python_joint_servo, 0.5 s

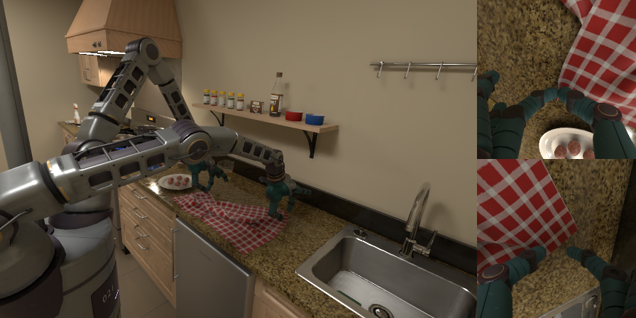R joints -40 84 -2 41 -17 43 5, 813 501 44, 32 29 -90, 66 61 43, 41, tips 0 -36 232, 37 164 207, 0 34 234, -37 164 207. L joints 54 17 -4 119 -26 11 9, 386 743 42, 22 22 -95, -67 -67 -31, 0, tips 0 17 232, 37 -124 232, 0 -9 235, -37 -124 232. Torso joints 143. Camera 541 -620 669, 2 95 -31, 100 0 7
right.servo_j([-0.701, 1.474, -0.034, 0.711, -0.299, 0.743, 0.094])
right.gripper.move(0.041)
right.move_thumb(0.000, -0.036, 0.232)
right.move_index(0.037, 0.164, 0.207)
right.move_middle(0.000, 0.034, 0.234)
right.move_ring(-0.037, 0.164, 0.207)
left.servo_j([0.947, 0.290, -0.069, 2.078, -0.446, 0.184, 0.151])
left.gripper.move(0.000)
left.move_thumb(0.000, 0.017, 0.232)
left.move_index(0.037, -0.124, 0.232)
left.move_middle(0.000, -0.009, 0.235)
left.move_ring(-0.037, -0.124, 0.232)
torso.move(0.143)

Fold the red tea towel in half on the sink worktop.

right.servo_j([-0.694, 1.384, -0.018, 0.795, -0.293, 0.829, 0.054])
right.gripper.move(0.052)
right.move_thumb(0.000, -0.043, 0.233)
right.move_middle(0.000, 0.038, 0.234)
left.servo_j([0.945, 0.290, -0.070, 2.078, -0.447, 0.184, 0.152])
left.move_thumb(0.000, 0.005, 0.227)
left.move_middle(0.000, 0.010, 0.227)
